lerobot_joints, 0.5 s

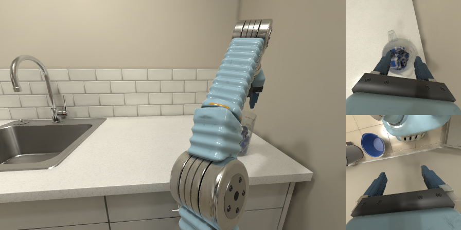R joints -18 -2 22 84 -15 110 37, 313 -138 941, 0 0 -100, 0 100 0, 94. L joints 58 -11 24 44 -25 98 -160, 249 562 1094, 29 53 -80, 93 -34 11, 62. Torso joints 254. Camera -20 94 1204, 9 95 -29, 100 -9 0
{"right_j1.pos": -18.2, "right_j2.pos": -1.8, "right_j3.pos": 22.2, "right_j4.pos": 84.2, "right_j5.pos": -15.4, "right_j6.pos": 110.1, "right_j7.pos": 36.7, "right_grip.pos": 100, "left_j1.pos": 58.2, "left_j2.pos": -11.4, "left_j3.pos": 23.6, "left_j4.pos": 43.7, "left_j5.pos": -25.2, "left_j6.pos": 97.6, "left_j7.pos": -159.5, "left_grip.pos": 66, "t1.pos": 253.8}

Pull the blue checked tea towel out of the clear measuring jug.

{"right_j1.pos": -18.2, "right_j2.pos": -1.8, "right_j3.pos": 22.2, "right_j4.pos": 84.2, "right_j5.pos": -15.4, "right_j6.pos": 110.1, "right_j7.pos": 36.7, "right_grip.pos": 100, "left_j1.pos": 58.3, "left_j2.pos": -7.2, "left_j3.pos": 24.1, "left_j4.pos": 41.1, "left_j5.pos": -25.5, "left_j6.pos": 103.9, "left_j7.pos": -159.3, "left_grip.pos": 62, "t1.pos": 253.8}
